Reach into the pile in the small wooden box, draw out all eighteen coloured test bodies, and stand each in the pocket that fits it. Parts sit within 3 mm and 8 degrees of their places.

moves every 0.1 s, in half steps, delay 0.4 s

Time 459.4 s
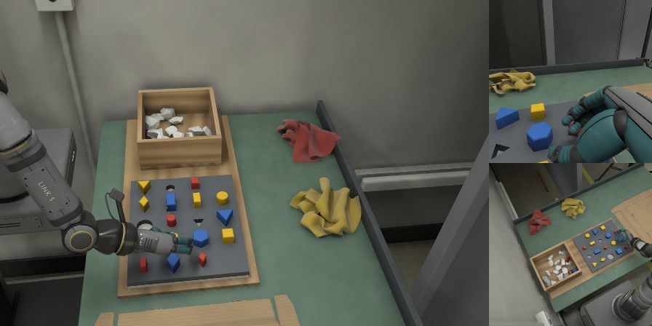C542 R475702414538570561589490455025t513520604i518559605m503557606e399606411

R527488601456480504500t499500500i500499500m500500501
R523490600458480503500i500501500m500501500
R523492600458478501500t500497501
R520494599458478501500
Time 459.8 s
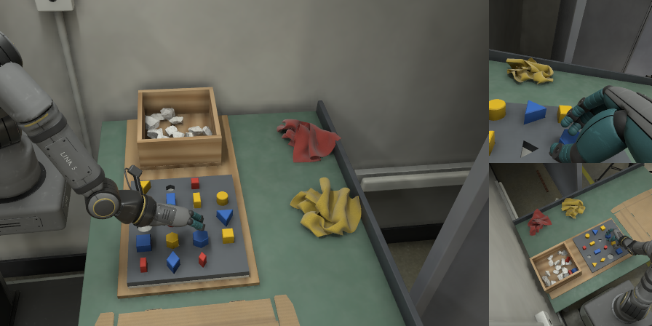C542 R480702427530584546593485467021t513523604i518556605m503556605e402602421

R518492598459476498500
R515492597459476498500
R513490596458476497500
R511490596458474497500
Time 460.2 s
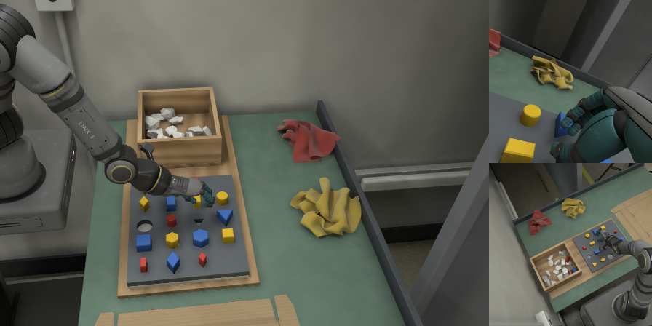C542 R484701442525593528596480481020t512523604i518556605m503556605e404599433

R507484593460474496500
R505480592462472495500
R499474588464472494500
R492472586464470494500
